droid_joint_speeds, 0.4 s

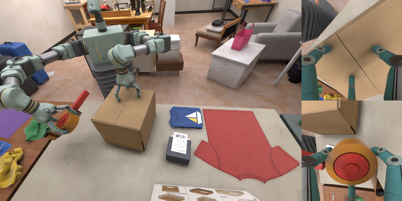R joints 103 40 -103 61 -87 102 -133, 597 -262 1026, -5 42 -90, 50 -77 -39, 99, tips 0 -58 147, 50 29 147, -50 29 147. L joints 102 22 -87 90 -119 119 86, 513 75 1047, 0 -1 -100, 54 84 -1, 110, tips 0 63 147, 55 -31 146, -55 -32 147. Torso joints 351. Base. Camera 1108 90 1561, -69 13 -71, 25 96 -7

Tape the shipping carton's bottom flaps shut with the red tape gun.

[-0.02, 0.01, 0.16, -0.13, 0.21, 0.04, 0.18, 0.40, 0.000, 0.000, 0.000, 0.000, 0.000, 0.000, -0.002, -0.002, 0.000, 0.00, 0.00, 0.00, 0.00, 0.00, 0.00, 0.00, 0.19, 0.000, 0.000, 0.000, 0.002, 0.000, 0.002, 0.000, 0.000, 0.000, 0.000, 0.000, 0.000, 0.000]
